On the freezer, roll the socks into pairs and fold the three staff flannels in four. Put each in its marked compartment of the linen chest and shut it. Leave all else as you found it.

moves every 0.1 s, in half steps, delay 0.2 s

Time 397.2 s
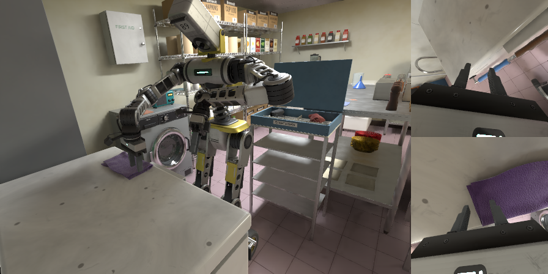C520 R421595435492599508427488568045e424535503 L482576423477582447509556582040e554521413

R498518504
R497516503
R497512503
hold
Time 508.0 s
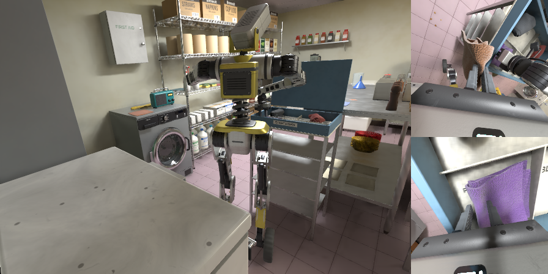C520 R603609627508599493573489433039e641531578 L561566646538591483583458464011e474524628

R503500497503500503500
R506498495503500503507
R508494494
R508490494501500502508
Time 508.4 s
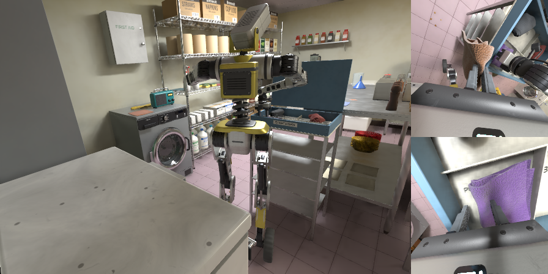C520 R603609627506600495573492432054e643531577 L561566646538591483583458464011e474524628

R509488492503500503500
R511488491
R508492494
R502496499
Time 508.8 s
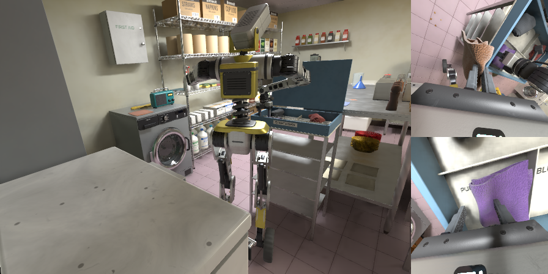C520 R605606625504600496573495432062e646531575 L561566646538591483583458464011e474524628

hold
hold
hold
hold
hold
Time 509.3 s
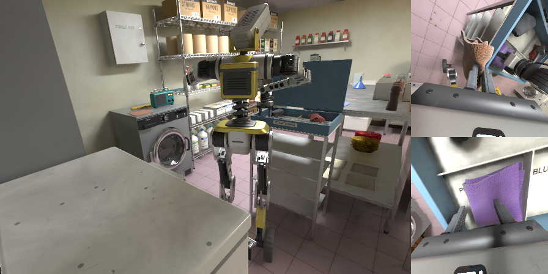C520 R605606625504600496573495432062e648530574 L561566646538591483583458464011e474524628

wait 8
R500490500500498500500 L498498504500496500500
R502476499500494500500 L496494508500492500500
R502452499500488500500 L497490515501484502500
R503434497498484501500 L496490521501476502500
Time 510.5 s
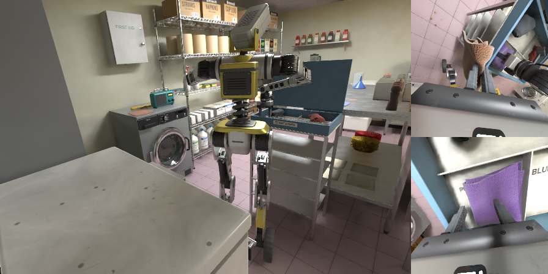C520 R605604625504600496574495433062e648530574 L561566647539591484584458466011e474524628

R505434496498480501500e517462496 L495490522501472502500
R505444493500480500503e515466496 L492490522501472502500
R508456494501476494500e510472497 L495492519500478500500
R509464498502470490495e504474502 L497494515500486500500
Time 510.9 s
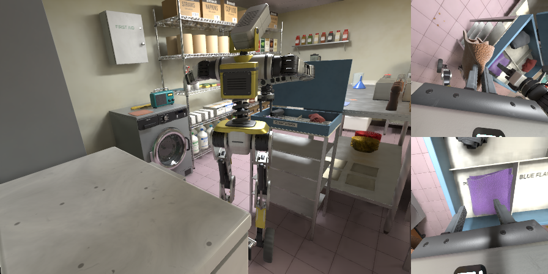C520 R606591624504600497582495443063e651523573 L560564651540591492589459481011e472523628

R512470498504468489500 L496494514500490500500
R512470498504468489497 L496494514500490500500
R512472496502470490500 L497494513500488500500
R513474497503470487500 L497494513500488500500
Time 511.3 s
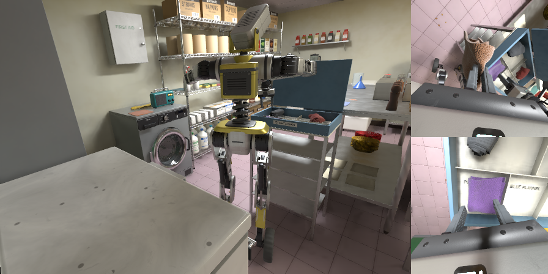C520 R608583623511599501592490462059e653518573 L559562655541591496591459491011e472523628

R515474496503468487500 L496494511500490500500
R515474496504468489497 L496494511500490500500
R516474497504468489507 L497494513500488500500
R519476498504468489500 L497494513500488500500
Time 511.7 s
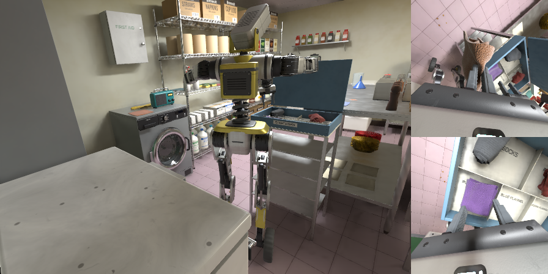C520 R611577622518598507597483485056e654513572 L558561657541591499591459498011e471522628

R517476496504468489500 L496494511500490500500
R519476498504470489500e513476487 L495494509500490500500
R519476498504470489500 L495496509500488500500
R520478496504468489497 L495498509500488500500
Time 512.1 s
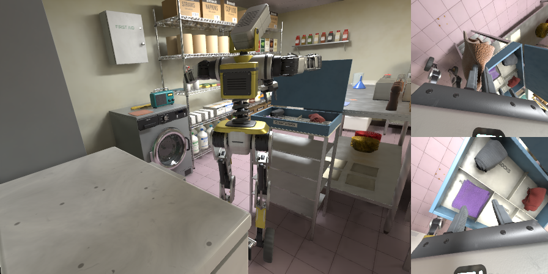C520 R615572622524596515596475508056e657509569 L558560660541591503591459505011e471521628

R520482496503468487507 L496498508500490500500
R520482499503468487500 L498494510500490500500
R523484500504468489500 L498494510500488500500
R524484498504470489500 L499496508500488500500
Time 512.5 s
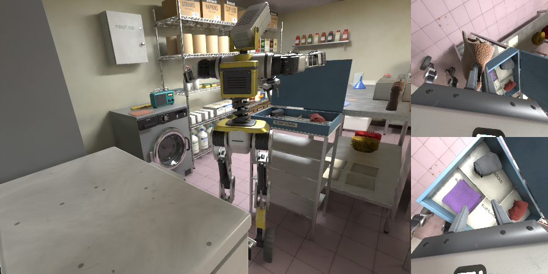C520 R620567621528593525588465532053e661504564 L557559662541591506590459514011e470520628

R526486497504470489500 L498496507500490500500
R526488497504468489496 L498496507500490500500
R526488497504468489500 L498496507500490500500
R527488499504468489500 L499498506500490500500
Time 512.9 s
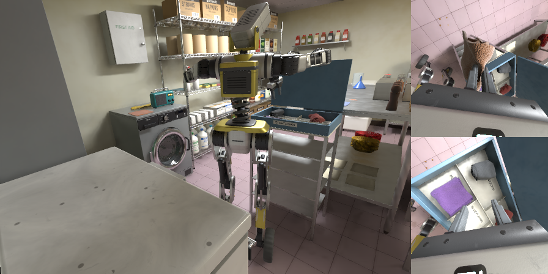C520 R624564621528590533577458548053e664503559 L556558663540591509589459520011e470520628

R527488499504468489500 L498498504500488500500
R529490497504470489500 L498498504501488502500
R530492496504470489500 L498498504500490500500
R530494496503468487497 L498498504500490500500
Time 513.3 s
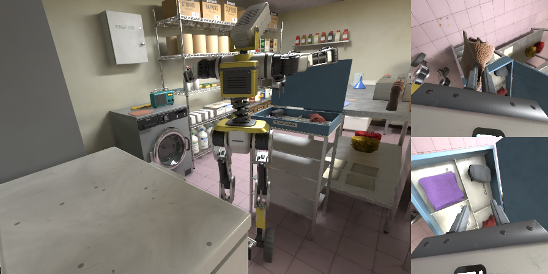C520 R630562620527587542559451564049e669502551 L556558665539591512587459527011e470519628

R530494496503468487507 L498500504500488500500
R529494497504470489500 L500500503500490500500
R523496497502478493500 L498500501500492500500
R516500497502486496500
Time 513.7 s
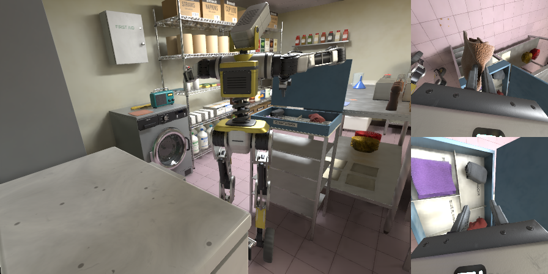C520 R637560619523583550538445574046e673502541 L556557665538591516585459534011e470519628

hold
L500500500498498501500
R500500500
L502500499500500500500
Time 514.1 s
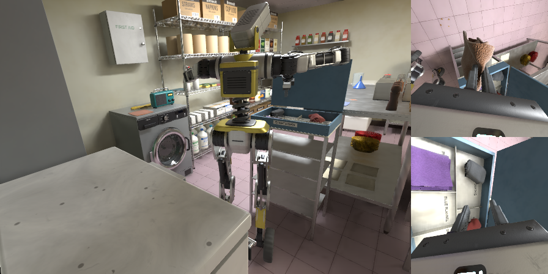C520 R640560619521582553530443576046e674502535 L555557666537591517584459536011e470519628

hold
hold
hold
hold
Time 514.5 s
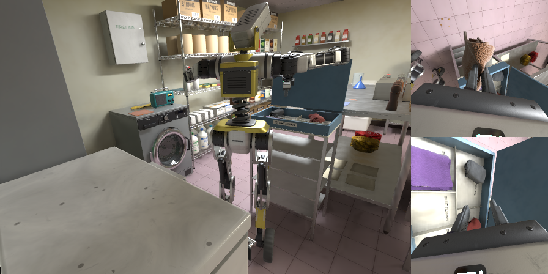C520 R640560619521582553530443576046e674502535 L556557665537591517584459537011e470519628

hold
hold
hold
hold
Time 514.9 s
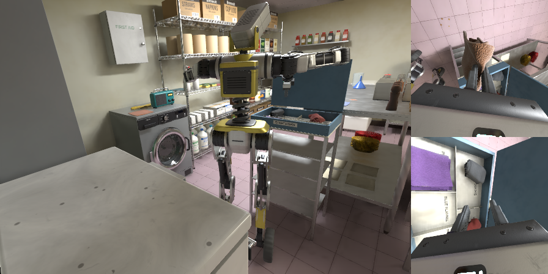C520 R640560619521582553530443576046e674502535 L556557665537591517584459537011e470519628

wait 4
B500500499
B500500494
B500500487
L500500500 B500500479
R502500499 B500500472
